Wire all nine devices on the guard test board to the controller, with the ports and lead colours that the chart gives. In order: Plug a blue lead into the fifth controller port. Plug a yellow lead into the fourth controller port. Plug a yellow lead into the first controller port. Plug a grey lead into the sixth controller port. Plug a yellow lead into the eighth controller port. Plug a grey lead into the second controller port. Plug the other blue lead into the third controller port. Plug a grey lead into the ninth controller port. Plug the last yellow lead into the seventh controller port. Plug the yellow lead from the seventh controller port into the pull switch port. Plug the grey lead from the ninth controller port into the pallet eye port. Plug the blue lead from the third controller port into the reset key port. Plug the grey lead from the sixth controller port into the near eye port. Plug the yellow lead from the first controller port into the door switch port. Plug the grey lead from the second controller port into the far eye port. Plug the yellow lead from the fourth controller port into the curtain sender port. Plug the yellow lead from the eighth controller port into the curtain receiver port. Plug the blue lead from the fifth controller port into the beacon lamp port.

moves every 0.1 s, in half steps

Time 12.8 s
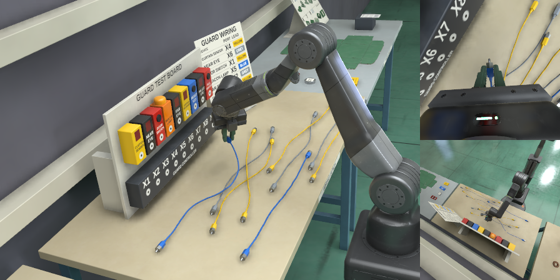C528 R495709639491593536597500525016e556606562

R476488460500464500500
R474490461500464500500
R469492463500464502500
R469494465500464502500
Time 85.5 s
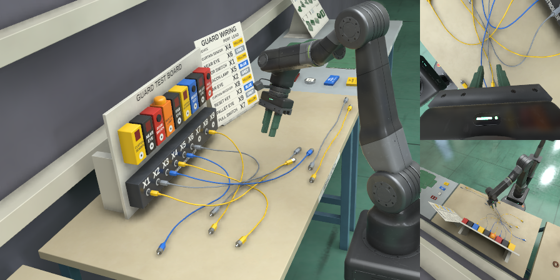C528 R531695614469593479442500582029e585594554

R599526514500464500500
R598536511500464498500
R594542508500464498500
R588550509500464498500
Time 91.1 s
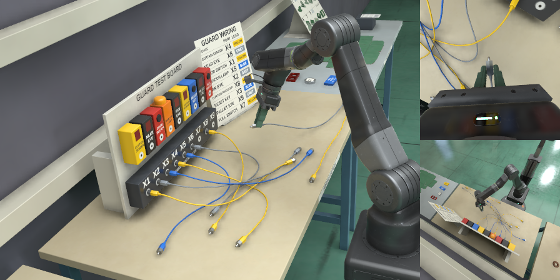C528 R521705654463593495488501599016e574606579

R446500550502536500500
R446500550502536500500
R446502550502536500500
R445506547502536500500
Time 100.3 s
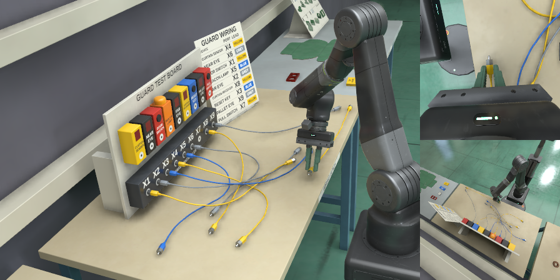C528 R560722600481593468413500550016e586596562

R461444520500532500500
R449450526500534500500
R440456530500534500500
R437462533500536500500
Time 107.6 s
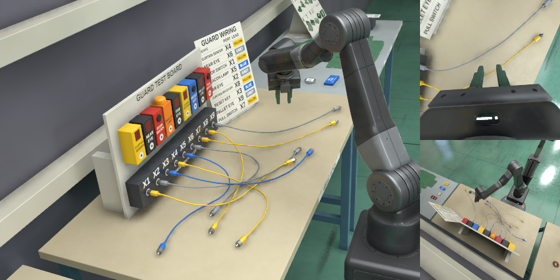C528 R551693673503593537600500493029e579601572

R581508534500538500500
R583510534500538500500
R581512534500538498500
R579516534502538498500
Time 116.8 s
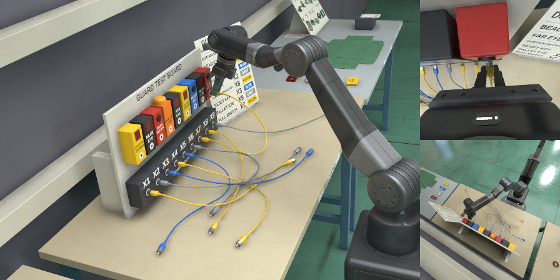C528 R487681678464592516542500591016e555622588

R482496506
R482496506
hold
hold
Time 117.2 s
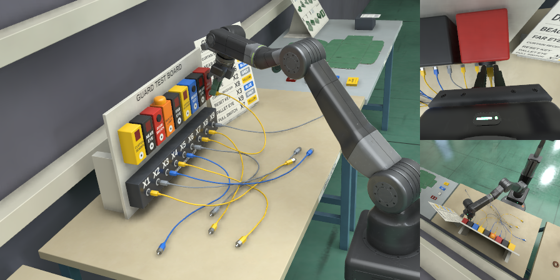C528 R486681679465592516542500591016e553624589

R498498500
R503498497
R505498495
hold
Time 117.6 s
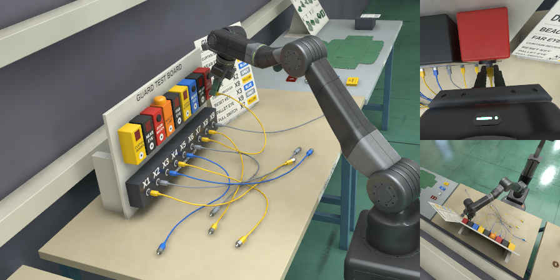C528 R486681679463591518543500590016e555622588

hold
R503496495500500500513
hold
hold
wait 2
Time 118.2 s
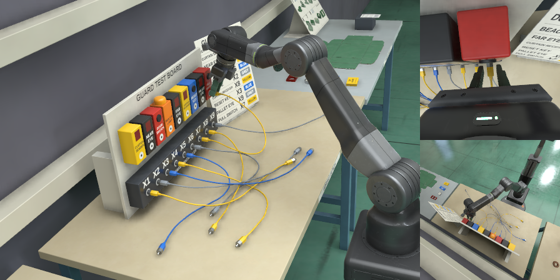C528 R486681678463591518543500590029e555621588

hold
R502496498
R512486492500502500500
R527474488500506500500
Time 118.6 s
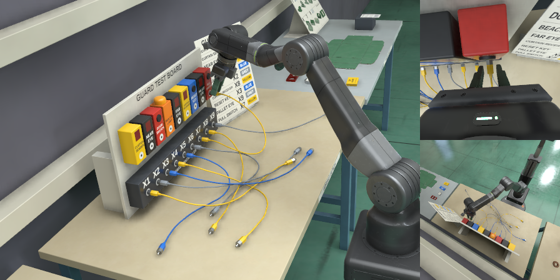C528 R488679678463591518544500590029e556620587

R548462488500516500500
R565464492500526500500
R578472499500532500500
R586482509500536500500
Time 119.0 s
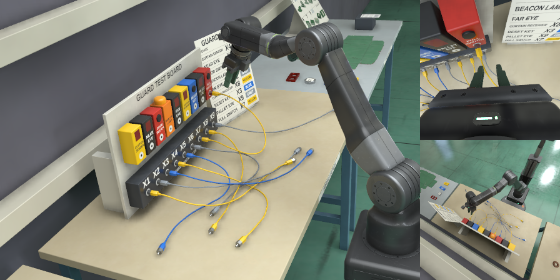C528 R503672677468591525561500579029e564612581

R591492516498538498500
R590496518498538498500
R590500520500536500500
R589502522500536500500
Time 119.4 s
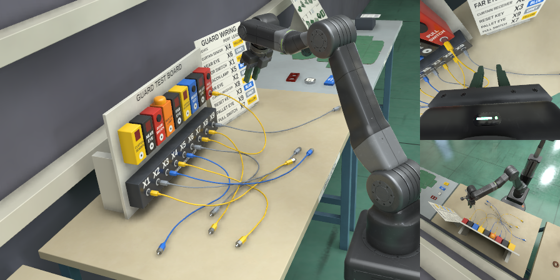C528 R520672682475592531579501561029e572607579

R591506526500538498500
R588508527500538498500
R588510529500536500500
R587510531500536500500
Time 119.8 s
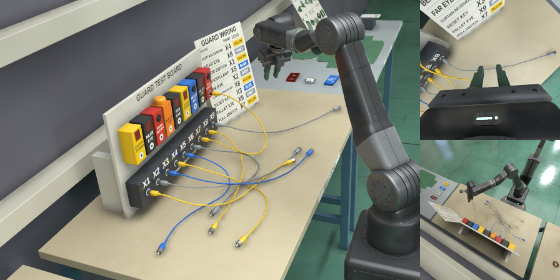C528 R542675689486592537594501534029e577606580

R585516533498538498500
R583518534498538498500
R580520538500536500500
R579524540500536500500
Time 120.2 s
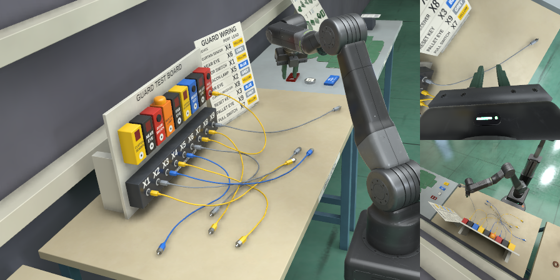C528 R560679698497592539600500506029e581608586

R577526541500538500500
R575530543500538498500
R573532542500536498500
R571534542500536500500
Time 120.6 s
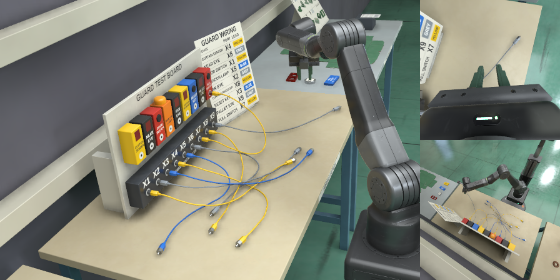C528 R576687708509592537597500477029e583614595

R571536542500536500500
R569540540500536500500
R567542539500538500500
R566546537500538500500
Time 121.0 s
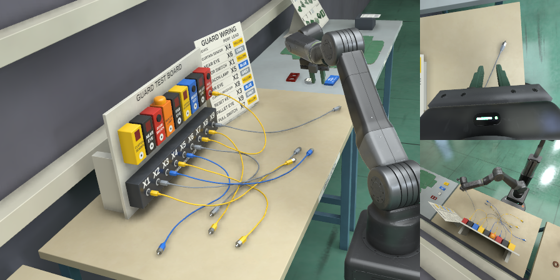C528 R591696718519593532587500451029e586624606

R566550535500536500500
R565552533502536500500
R561556532502536498500
R556560526500536498500
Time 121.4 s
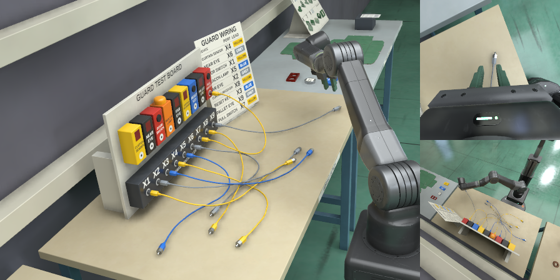C528 R603707725526593527572500431029e589637618

R541562519500534500500
R527558510500528500500
R514544503500516500500
R504530499
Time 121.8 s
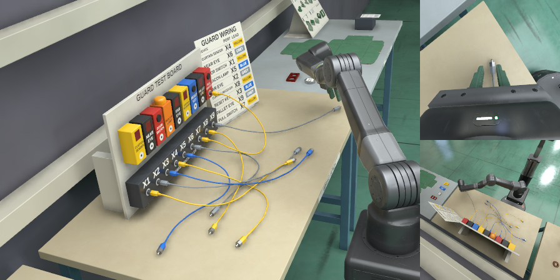C528 R610720728531593521557499418029e590649625

R501514496502502500500
R501506496
hold
hold
hold
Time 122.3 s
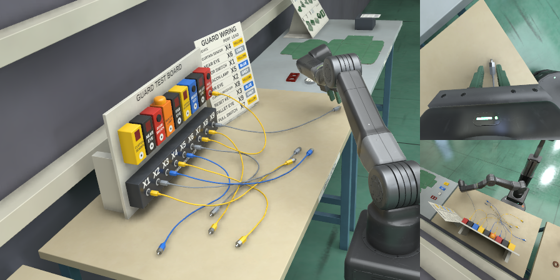C528 R610722728531593521556500417029e590649625

R499508494
R500520490
R502526490
R502526492
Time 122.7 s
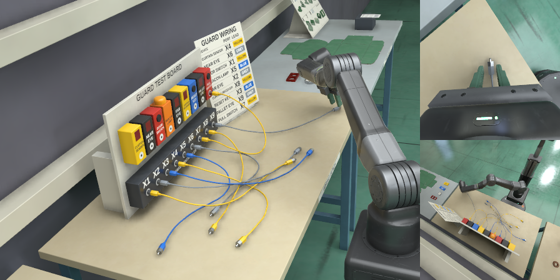C528 R610726727531593521556500417029e590649625

R501522494
R500516498
R500508498
hold
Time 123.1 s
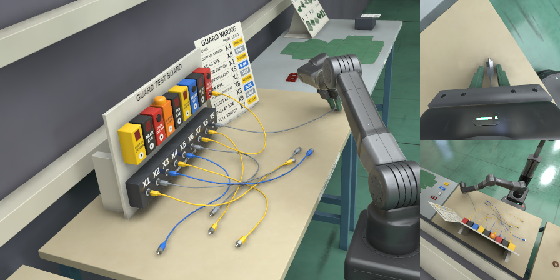C528 R610730726531593521556500417029e590650625

R501498496
R501498496500498500472
hold
R500498498500500500500
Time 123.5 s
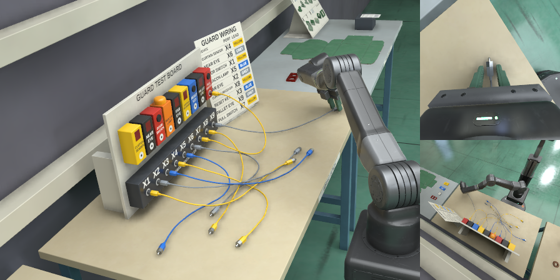C528 R610730726531593521557500418029e590650625

hold
hold
hold
hold
hold
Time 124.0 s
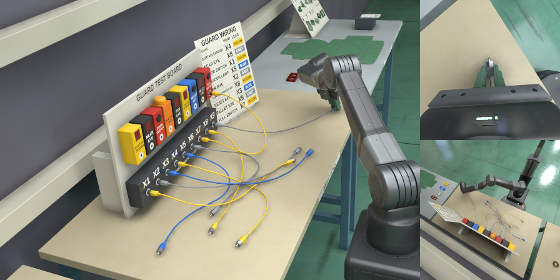C528 R610730726531593521557500418016e590650625

R500478498500498500500
R497458495500494500500
R484440488500484500500
R470432479500474500500
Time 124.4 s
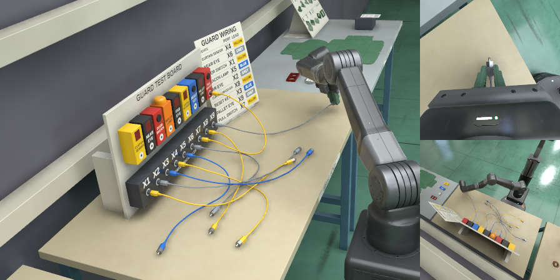C528 R608723726530593523562500421016e590645623

R455430470500466500500
R446436464500464500500
R439440460500464500500
R436444457500462502500
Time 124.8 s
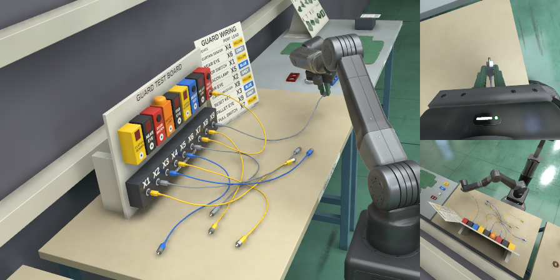C528 R595707717522593531582500443016e587630612

R434448455500462502500
R433452453500464500500
R431456452500464500500
R429458452500462500500
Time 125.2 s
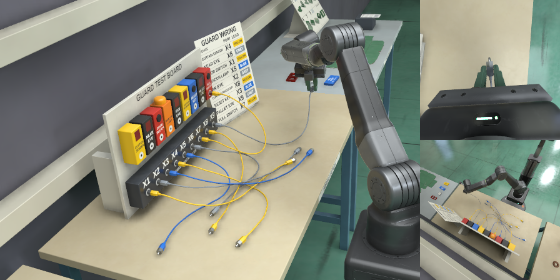C528 R582699709513593535594500466016e584618600

R429460452500462502500
R427462449498464502500
R427464449500464500500
R425466449500462500500
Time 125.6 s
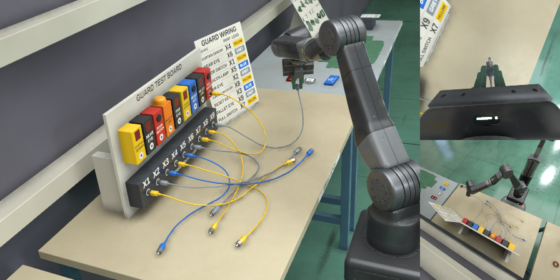C528 R563690697501593538600500497016e581610589

R425468449500462500500
R425470449500464500500
R425472449500464502500
R425474449498462502500
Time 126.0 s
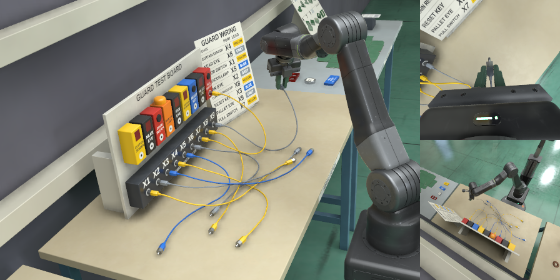C528 R546684686490593536597500526016e579605580

R423474448498462500500
R421474448500462500500
R421474448500464502500
R421478450500464502500
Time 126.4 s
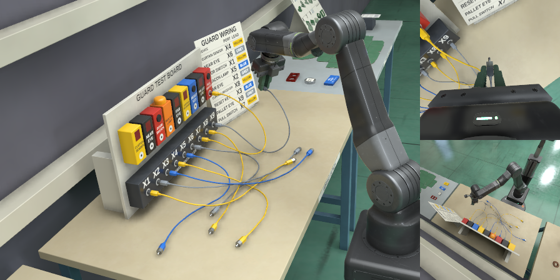C528 R529678675481593532586500552016e576603574

R418480452500462500500
R418482453500462500500
R415486457500462502500
R415492459500462502500
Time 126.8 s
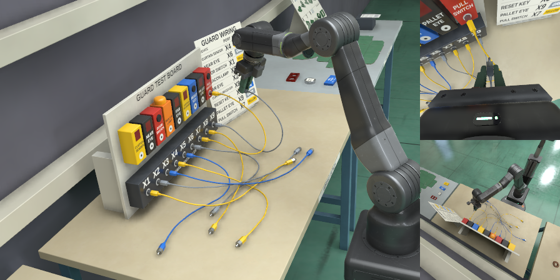C528 R510676665472593525567500574016e572603571

R414496465500464500500
R414504473500464500500
R419514486500468502500
R433520500500476502500
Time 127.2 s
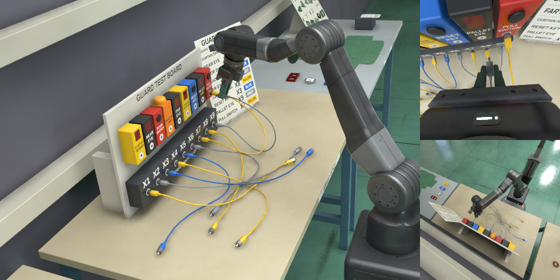C528 R492678661467593517546500589016e563608574

R454518506500486500500
R472514506
R487506503
R496500501502500502500
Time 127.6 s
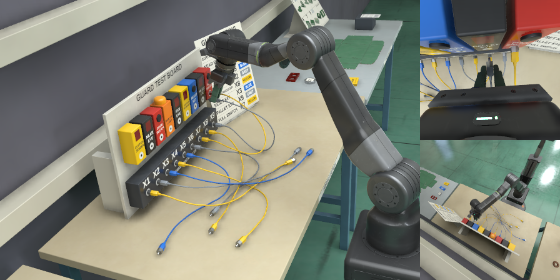C528 R486681662467593515542500591016e558612577

hold
hold
hold
R489498502500498498500
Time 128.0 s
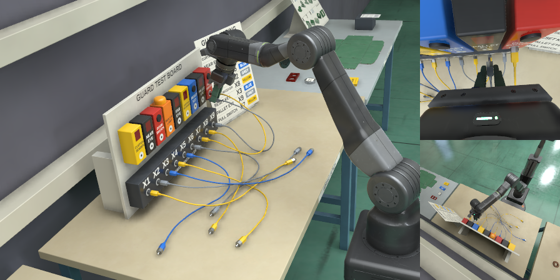C528 R486681663466593516542500591016e558612577

R478498506
R478500506500498500500
R485498505
R487496503
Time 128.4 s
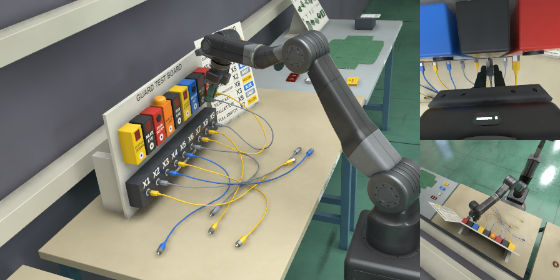C528 R481681664466593515541500591016e555616579

R484496507
R484498507
R482498508502500502500
hold
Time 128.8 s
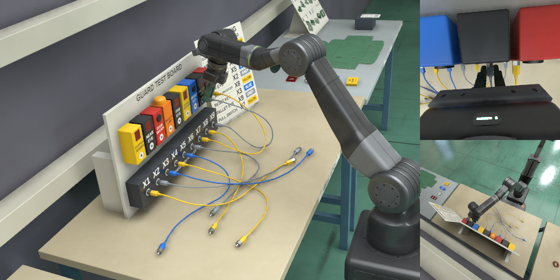C528 R480681665468594514541500591016e552619581

hold
R498498500
R505498497
hold
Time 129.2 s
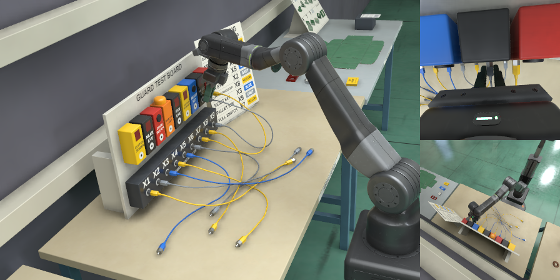C528 R480681665466593515541500591016e553617581

R505496497
hold
hold
R505496497500500500513
hold
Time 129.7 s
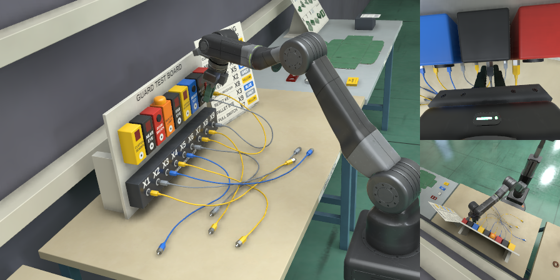C528 R480681665466593515541500591018e553617580

hold
hold
R505492495
R517480489500502500500
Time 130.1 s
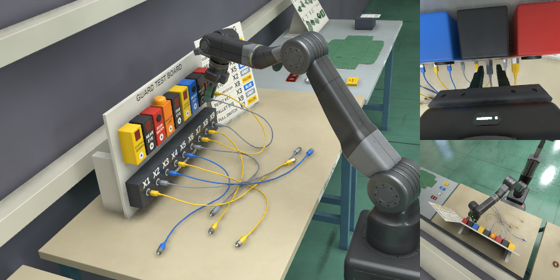C528 R481680665466593515541500591029e554617580

R532470484500510500500
R545466481500522500500
R556472479500530500500
R565484482500532500500
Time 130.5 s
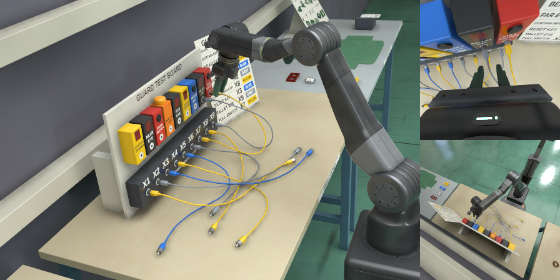C528 R490674662468593520554500584029e561609574

R571498483500534500500
R575506484500536498500
R576510482500536498500
R573514483500536500500
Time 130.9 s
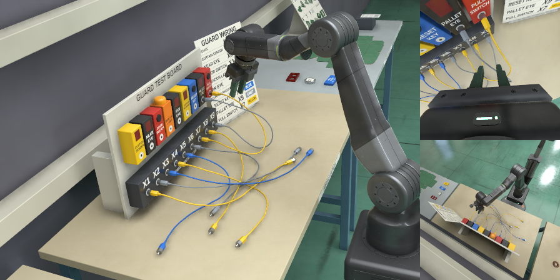C528 R508676658476593528576500565029e570602566

R573516483500536500500
R571518483500534500500
R572520481500534498500
R572524481500536498500
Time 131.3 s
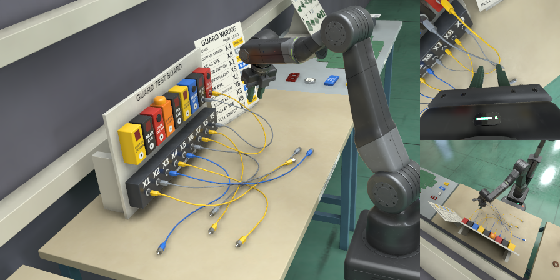C528 R522680655483593533589500545029e577597560

R570526480500536500500
R568528480500536500500
R568530480500534500500
R566532480500534500500
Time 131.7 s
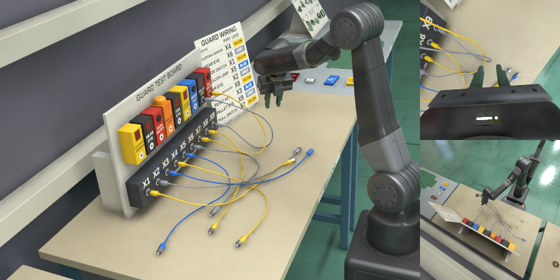C528 R538687651493593537599501516029e582595556

R564536479500536498500
R562540479500536498500
R558542478500536500500
R558544478500536500500
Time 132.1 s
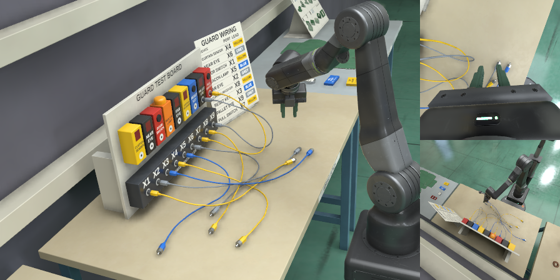C528 R550695647503593537600500492029e585594555

R556546479500534500500
R553550481500534500500
R549554484500536498500
R544558485500536498500
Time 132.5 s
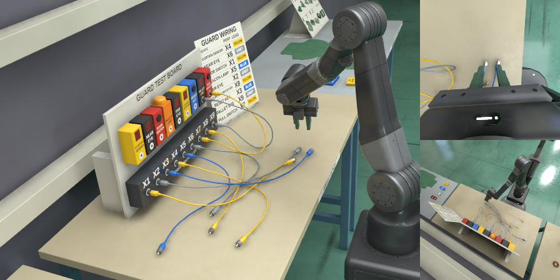C528 R562706643513593535594500465029e584595558

R536560487500532500500
R524556491500528500500
R511546494500522500500
R503534497
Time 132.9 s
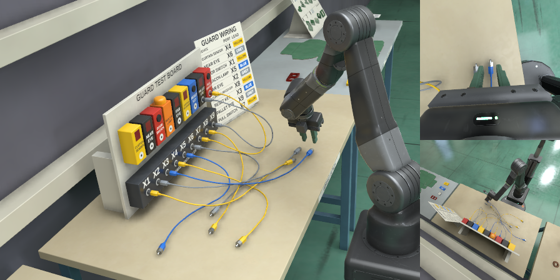C528 R567720642520593531584500445029e580598565

R501520496
R503510497500500500500
hold
hold
hold
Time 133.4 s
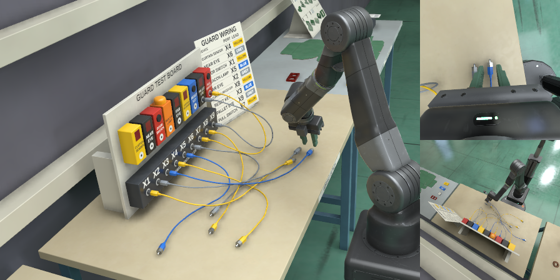C528 R568722641520593531584500445029e579599567

R499510496500504500500
R497522493500506500500
R497528493500504500500
R499526496
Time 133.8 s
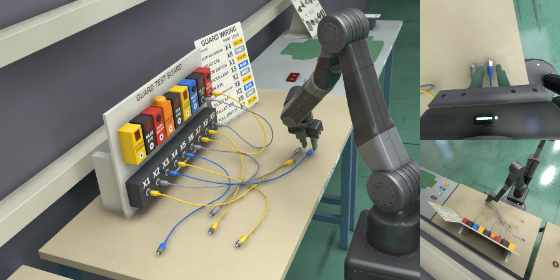C528 R567726640521593530582500443029e576601569

R500522498500502500500
R500518498
R500510498
hold
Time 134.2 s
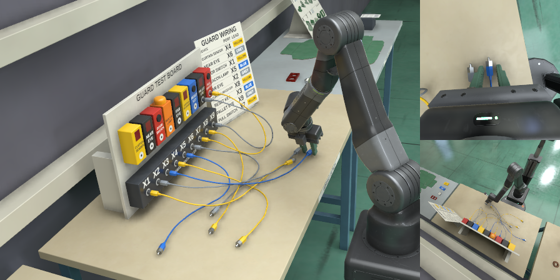C528 R567730641522593530581500442029e574602572

hold
R500498498502500500472
hold
hold
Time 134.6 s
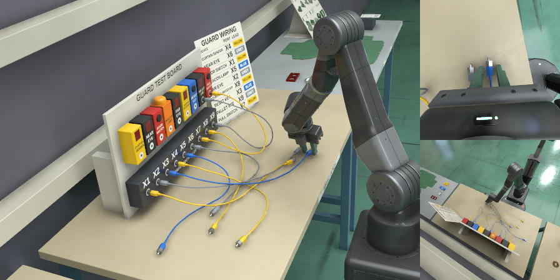C528 R567730640522593531581500442029e575602572

hold
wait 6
R500500500
hold
hold
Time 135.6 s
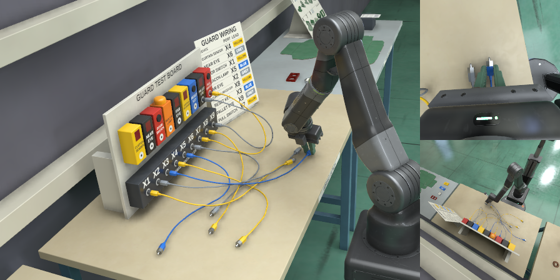C528 R567730641522593531581500442016e574602572

R500482498500498500500
R498462500500494500500
R490448498500484500500
R480442498500474500500
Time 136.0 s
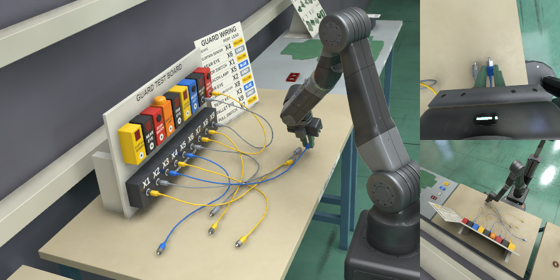C528 R566722641519593532586500449016e578599567

R469440499500468500500
R461442500500466500500
R453444500500464500500
R447444501500464500500
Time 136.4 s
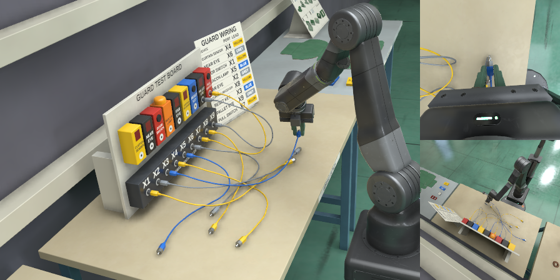C528 R556709641510593536597500474016e582595558

R447448501500464500500
R445452500500464500500
R443454500500464500500
R440454501500464502500
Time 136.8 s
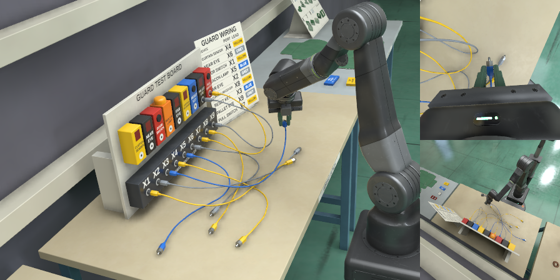C528 R545700641501593538600500498016e583594554

R440456503500464502500
R438460503500464500500
R436462502500464500500
R436462502500464500500
